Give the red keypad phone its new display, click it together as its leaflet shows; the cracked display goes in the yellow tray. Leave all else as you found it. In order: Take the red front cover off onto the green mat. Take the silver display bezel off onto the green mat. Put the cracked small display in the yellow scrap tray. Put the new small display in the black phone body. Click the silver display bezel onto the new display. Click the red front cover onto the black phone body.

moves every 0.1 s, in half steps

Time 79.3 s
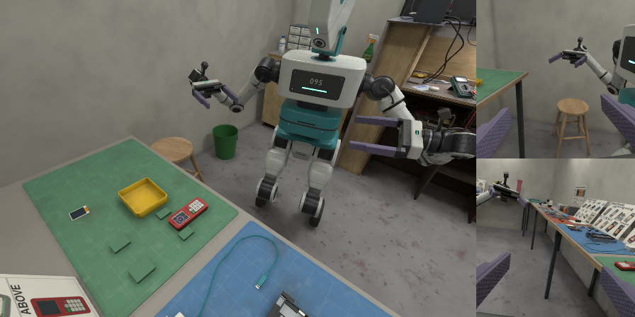C537 R486596476555512417417497445128e500635562 L594587410413515547544482588128e687619430

hold
hold
R500500498498500502500
R503500494495498506500
R505498488493496507500
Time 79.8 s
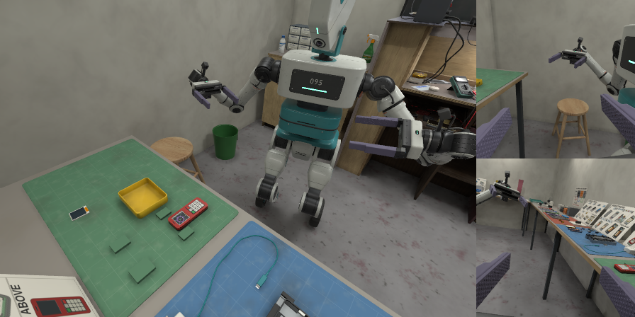C537 R487596475555511418418494444128e500635562 L594587410413515547544482588128e687619430

R506498485491494511500
R506496483488494515500
R510496479486494519500
R513494475482492520500e490504483
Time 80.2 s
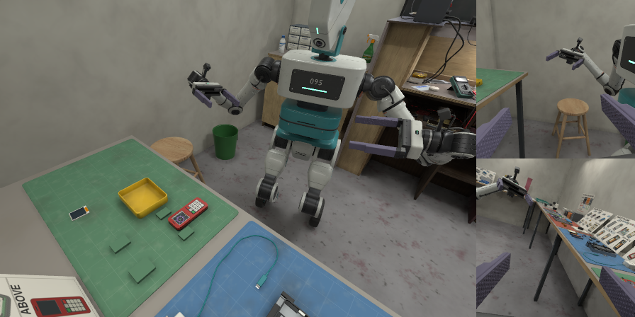C537 R489596470558510419422478441128e498636558 L594587410413515547544482588128e687619430

R513494471479490524500e488502481
R515494469477488528500e487504474
R520490466473488529500e485506468
R522488462471488531500e483506466
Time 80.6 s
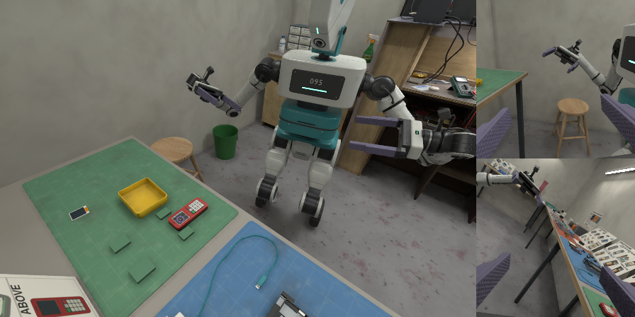C537 R493594463563508423435452441128e495637552 L594587410413515547544482588128e687619430

R526488461468488535500e482504464
R528486459464486538500e482502460
R531484457462484540500e480500458
R535484457459484544500e479498456
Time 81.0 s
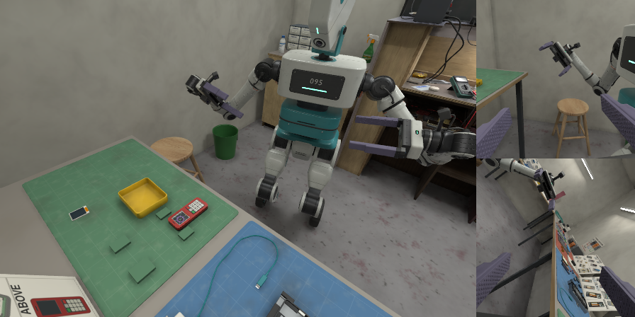C537 R499591454570507429460421454128e491637543 L594587410413515547544482588128e687619430

R539484456455484546500e479498454
R543480456453484547500e479494454
R545480456451484549500e477490451
R547480459448482551500e477486449
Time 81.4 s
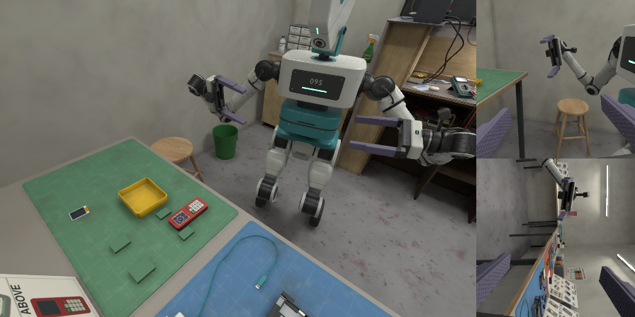C537 R509587444576509436499401485128e486636532 L594587410413515547544482588128e687619430

R551480459446480551500e477484449
R553480459444480552500e475480449
R554482463440480554500e475478449
R556484466438478554500e477476451
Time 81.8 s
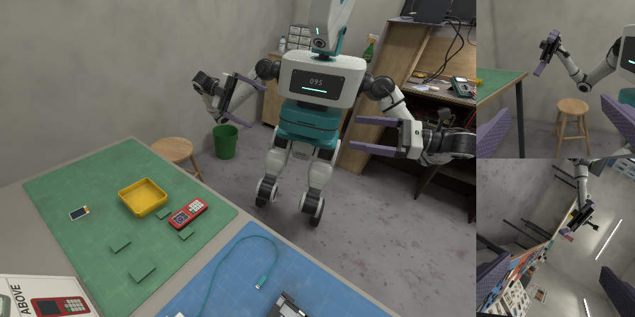C537 R519583437581514443532409524128e480631521 L594587410413515547544482588128e687619430

R558486468438476556500e477470451
R557488470438476556500e477466451
R557490472436476556500e479464456
R557494474434474555500e480462458
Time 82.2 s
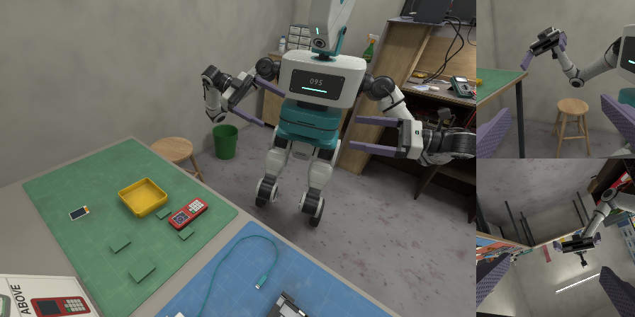C537 R534580429584524451555458573128e475624510 L594587410413515547544482588128e687619430

R555498478434472557500e480458460
R550502479436470558500e480456462
R548504479436470556500e482454464
R544508480436468556500e481450468
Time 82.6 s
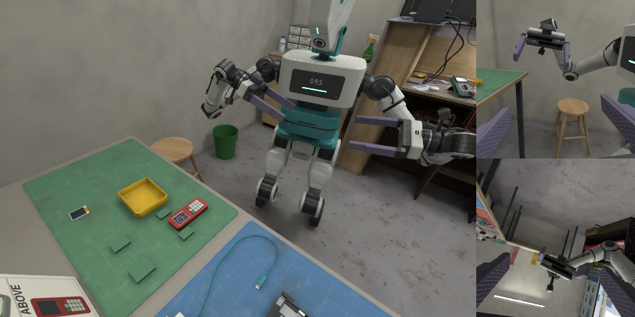C537 R545581424581537455539522589128e471614501 L594587410413515547544482588128e687619430

R540510484438466556500e483450470
R534512483440466554500e485450474
R528516483440466554500e486450478
R524518484442464554500e488450481
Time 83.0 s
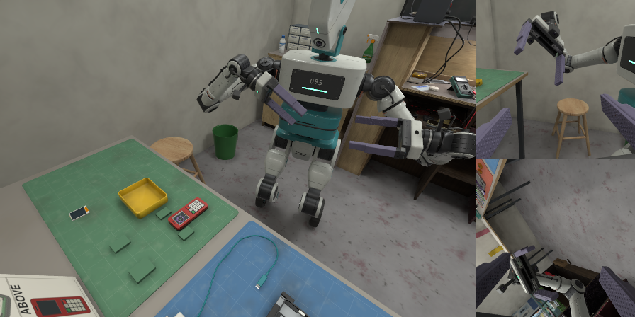C537 R553584421575550456497569573128e468603494 L594587410413515547544482588128e687619430

R520520486446464553500e490450483
R514520485448464551500e492450485
R508520485450464551500e491450489
R503520486455466550500e493450491
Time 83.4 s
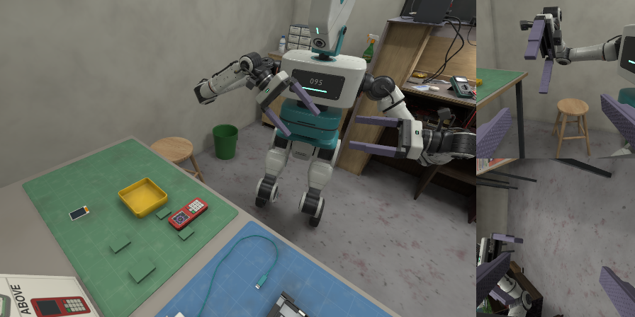C537 R555588417565560454451580535128e466592491 L594587410413515547544482588128e687619430

R499520486459466548500e495452491
R493520485461466546500e497456494
R491518487463466544500e494458501
R489516487467468543500e496458500
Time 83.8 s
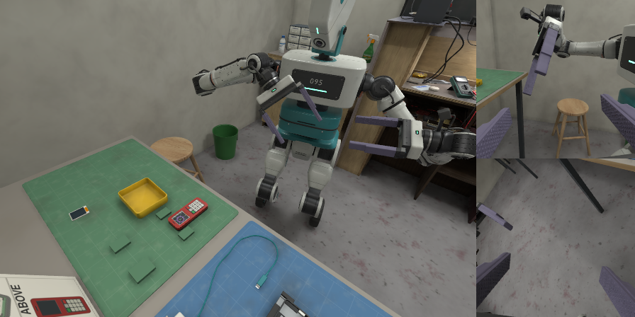C537 R554592415556567452424565501128e465582490 L594587410413515547544482588128e687619430

R487516487472470541500e498460498
R485516488474472537500e498464502
R483512490476474536500e500468502
R483510490478476534500e500470502
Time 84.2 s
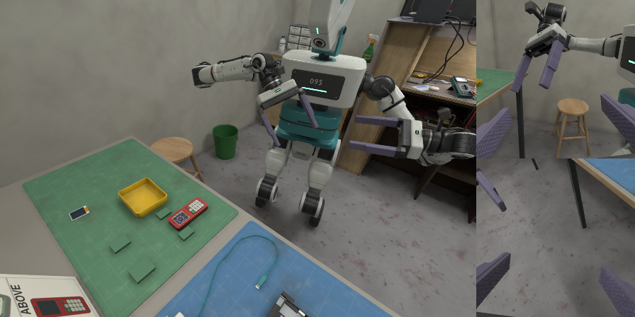C537 R551596412547572449412537472128e464574490 L594587410413515547544482588128e687619430

R485510490481478530500e500472504
R485508492485480527500e500476504
R485506492488482523500e500480504
R487506493490486521500e500482502
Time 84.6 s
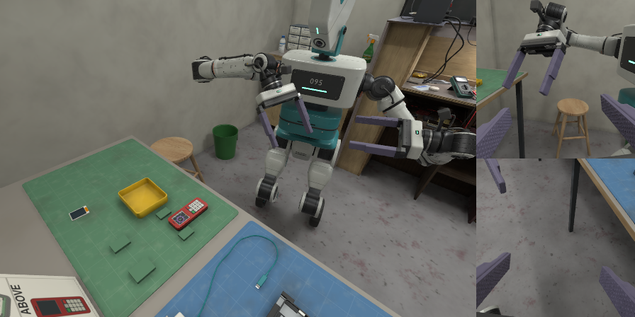C537 R547598410539575446412512453128e464568491 L594587410413515547544482588128e687619430

R488506495490488517500e500486504
R490504497493490513500e500490504
R492502497495494510500e500488504
R496500498497496506500
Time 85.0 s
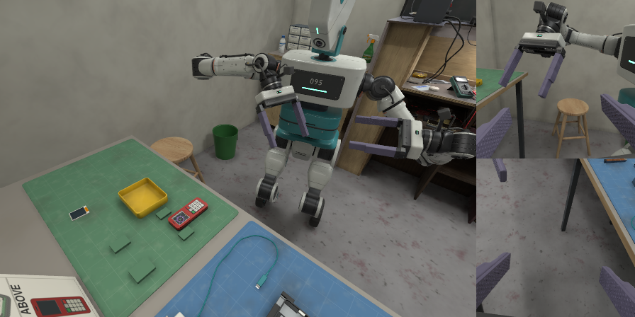C537 R546598409535575444415501447128e464566491 L594587410413515547544482588128e687619430

hold
hold
R500500500
B505500496
B516500489
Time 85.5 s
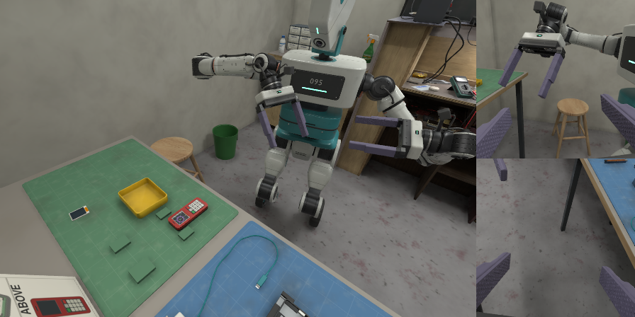C537 R545598409535575444415500447128e464565491 L593587410413515547544482588128e686619429

R498502498 B528500481
B539499474
R498502500 B548498467
B556498462
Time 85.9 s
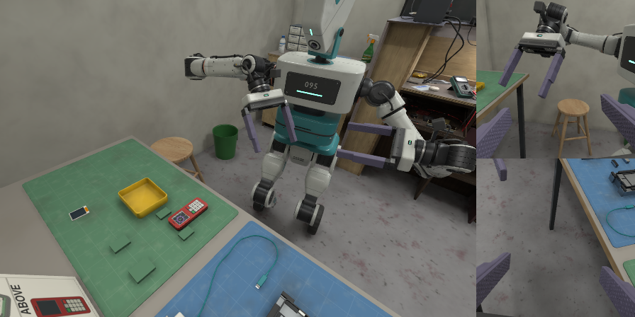C537 R530598398531575442411500454128e456565487 L578587396417515553551482584128e673619408

B561498458
L498500500 B564498456
B564497456
R498500500500500502500 B562497457
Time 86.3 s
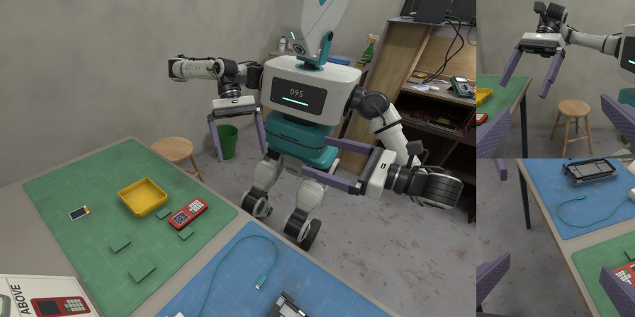C537 R503599383523575438406501466128e441565481 L550587374425515564562482577128e646619374

L500500500 B559497459
R502498500500500500500 B553498463
B544499469
B534499476
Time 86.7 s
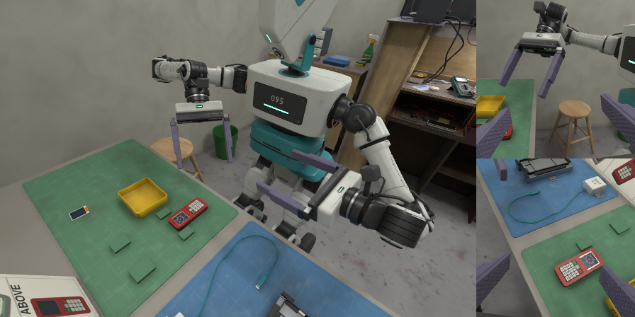C537 R477599373515576436403500477128e427565477 L523587358433515572570482569128e619619348

B523500484
R502500500 B512500492
L504498500
hold
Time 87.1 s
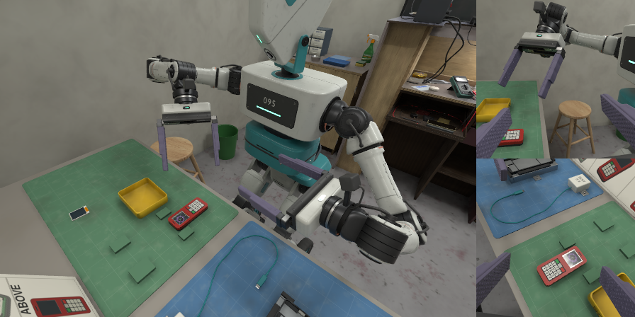C537 R471599371513575436402500480128e423565476 L516587355435515574572482567128e611619341

hold
hold
R500502500500500500460
R502504496502502498460
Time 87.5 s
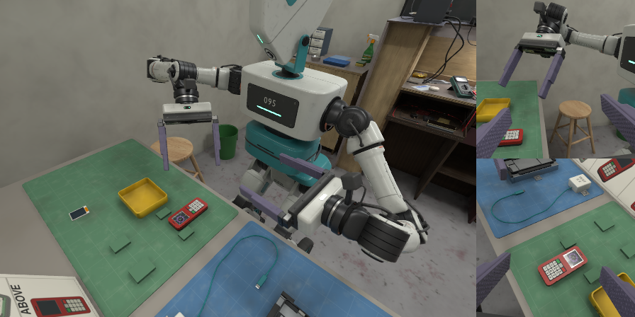C537 R471599371513576436402500480128e424565476 L517587355435515574572482567128e611619341

R503512494504502496460 L496500500498500500500
R498532500502502498460 L480504500492500495500
R491548505498500502460 L462508502485500490500
R489546507498500502460 L443516504477498486500
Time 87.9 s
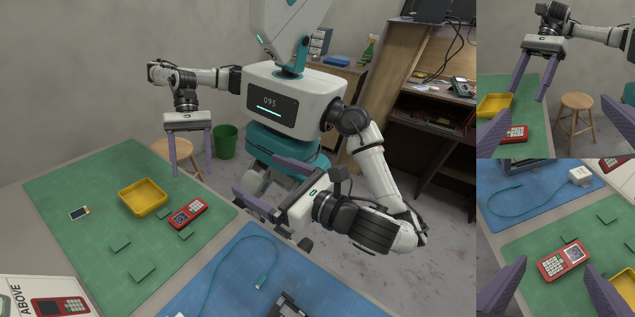C537 R470606371513576436402501481071e423568477 L511588355436524573571484568128e608617338

R493536505498500502460 L433522503474496483500
R496520504498500502460 L429528503474496483500
R500506502500500500460 L427532502472498483500
R500500500500500500479 L427538502472498483500
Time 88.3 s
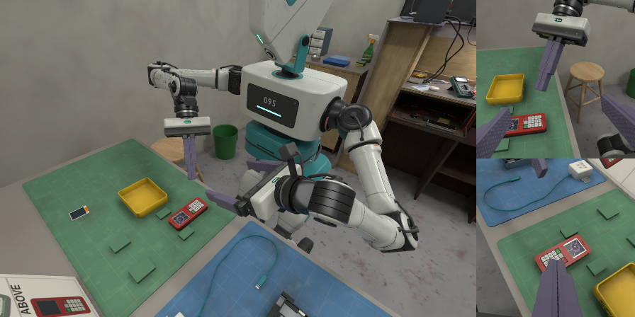C537 R470610371513576436402500481000e423571478 L495594356440547565569489572128e594610331

L428546500472496483500
L429552503472496483500
L429554503472496483500
L434556501474498483500
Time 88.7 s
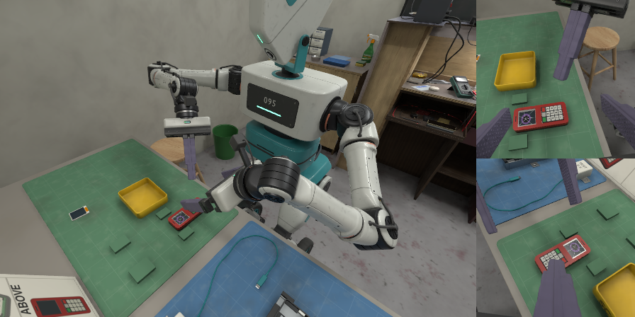C537 R470610371512576436402500481000e423571478 L479606357446566552567496575128e579605329

L441554502475498485500
L454546501481498490500
L468532501487498493500
L484518500
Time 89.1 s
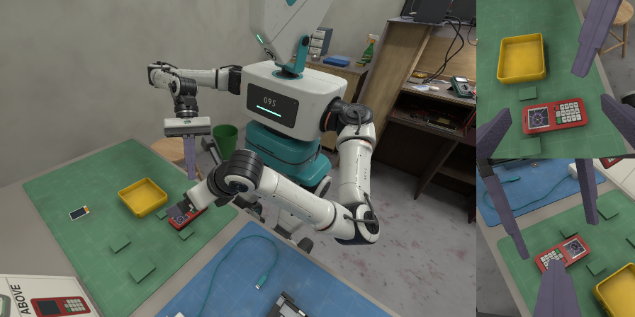C537 R470610371512575436402500481000e423571478 L470614357452576543566499575128e568602330

L496506500
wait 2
R500500500
hold
R501504492 L496508502
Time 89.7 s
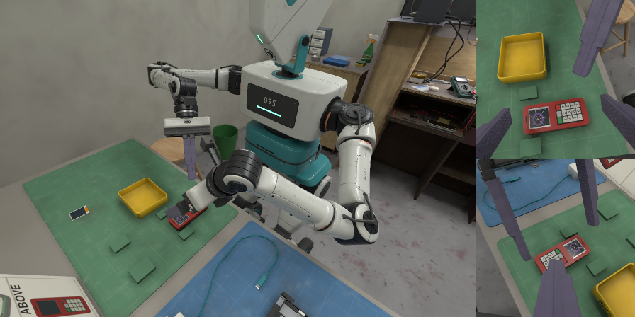C537 R470610371513575436402500481000e423571478 L470614357451576543566500575128e567602330

R504510480 L489522505500498500500
R506522464500498500500 L483538506
R507532452 L481548506500498500500
R507544452500498500500 L485548505500496500500
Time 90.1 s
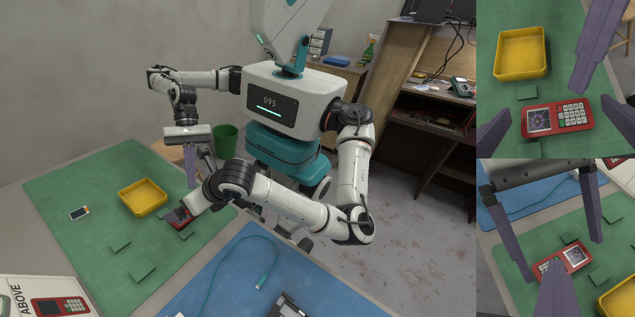C537 R471614364513576436402500480000e424573471 L467622358451576542565500576128e567605332

R506550462 L494540501
R502546476 L498524500
R501536490500498500500 L500510500
R500524498
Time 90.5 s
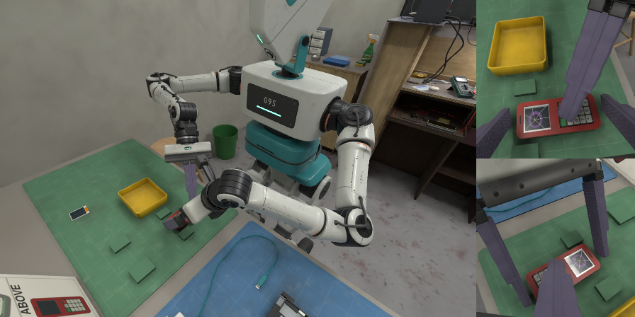C537 R472624358514576436402500479000e425578466 L466628358450576541564500577128e568608333

R500518500
R500510500
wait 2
L500500498500500500460
L500500498500500500460
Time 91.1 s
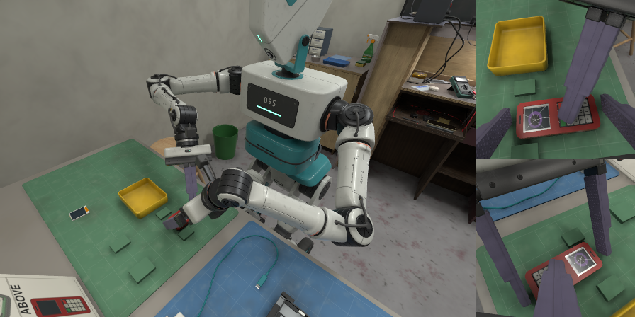C537 R472626358514575436402500478000e425579467 L466628358450576541564500577128e568608333

L500500500500500500460
hold
hold
L500500500500500500460
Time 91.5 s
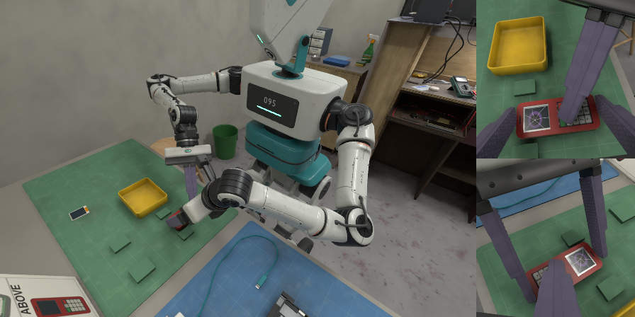C537 R472626358514575436402500478000e425579467 L466627358450576541564500577113e568608333

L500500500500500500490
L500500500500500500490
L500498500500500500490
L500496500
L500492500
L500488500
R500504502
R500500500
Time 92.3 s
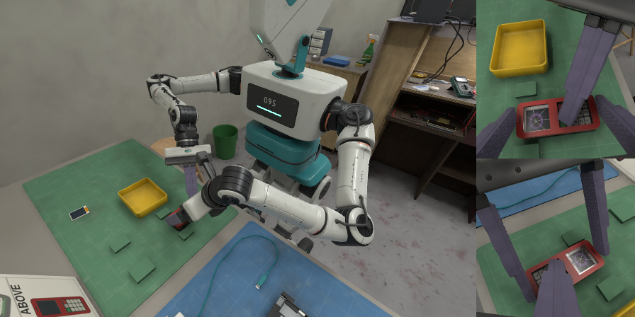C537 R472626358514575436402500478000e425579467 L466626358450576541564500577113e568607332

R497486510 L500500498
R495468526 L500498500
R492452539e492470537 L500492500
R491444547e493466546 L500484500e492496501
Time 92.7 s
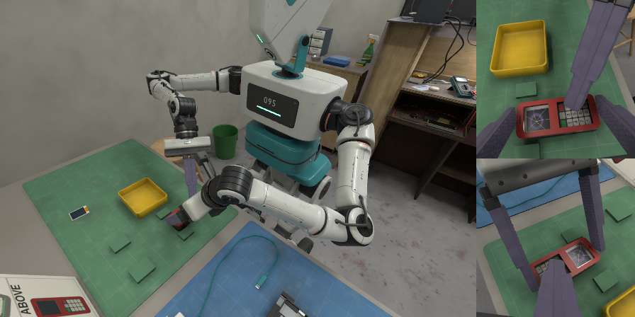C537 R471619363514576436402500478000e424576471 L466625358450576541564500577113e567606332

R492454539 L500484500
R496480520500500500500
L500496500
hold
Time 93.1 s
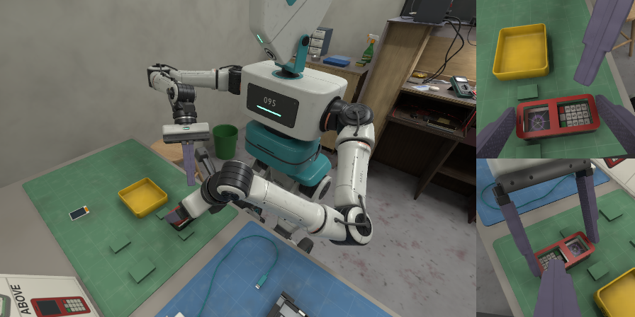C537 R469613369514575436402500478000e423572477 L466623358450576541564500577113e566606332

hold
R497506488502514498540 L519500496
R492510477504528498540 L539502490
R491510473502534500540 L562504486
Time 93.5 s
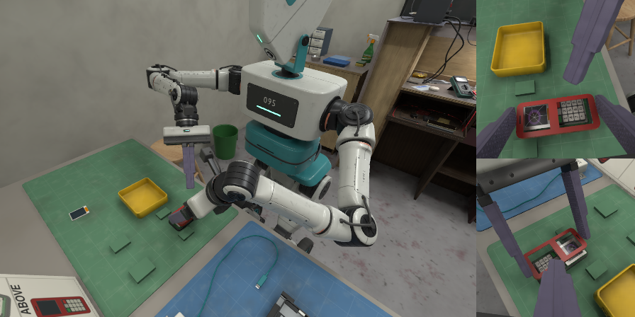C537 R469615366508576436401501489000e424572472 L470623357450576541563500577113e571607331

R491510475502536500540 L576504486
R490510477502536500533 L578508486
R491510475504534500500 L570514487
R490512477504534498500 L545522491
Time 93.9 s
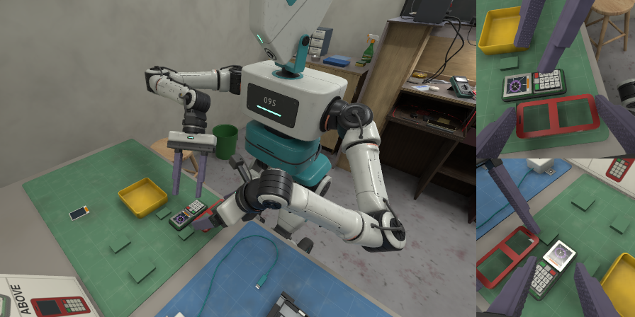C537 R467617361491578438401501515054e426571461 L487625354450576541563500577113e587608330

R490512477502534498500 L521526496500502498500
R490512477502534500500 L506522499
R490512477504534500500 L502514498
R492510477504534500500 L500506500
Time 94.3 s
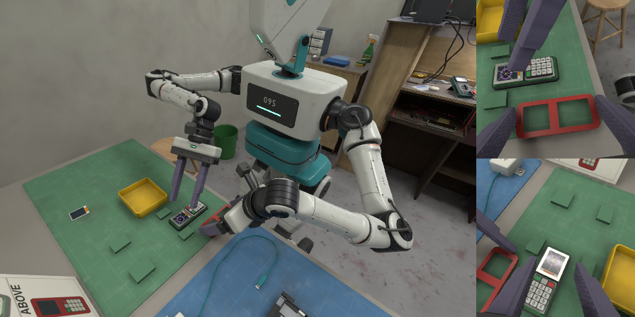C537 R464620355476579444409501540054e431570449 L489629354451577541564500577113e590609331

R492512477504534500500
R490512477502532498500
R492510479502530498500
R495506487502518500500
